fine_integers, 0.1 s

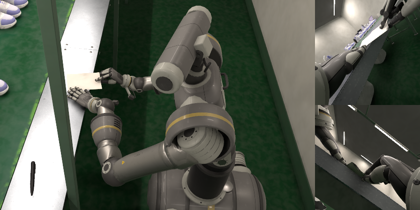R 542 -363 808, 95 16 -26, 26 4 96, 0, tips 13 34 106, 15 44 106, 5 37 59, -8 35 52, -18 34 47. L 587 -239 761, 30 -23 -93, -66 65 -37, 27, tips 46 -87 62, 23 -123 78, 3 -132 82, -15 -122 81, -33 -104 71. Camera 360 800 1910, -6 -69 -73, -99 -2 11
54222,-36300,80778,13026,15443,11805,0,1316,3381,10573,1483,4421,10590,547,3675,5854,-833,3476,5198,-1813,3392,4673,58730,-23939,76115,-11364,26791,-4888,2748,4583,-8720,6218,2252,-12298,7813,313,-13159,8249,-1479,-12213,8080,-3333,-10371,7099

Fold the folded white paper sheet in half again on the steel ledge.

54253,-36310,80794,13025,15439,11811,0,1338,4268,10303,1571,3554,10287,545,3675,5844,-837,3480,5196,-1789,3397,4658,58738,-23862,75712,-11383,26872,-4664,2387,4783,-8720,6218,2252,-11898,8313,342,-12827,8576,-1479,-12212,8180,-3338,-10371,7096
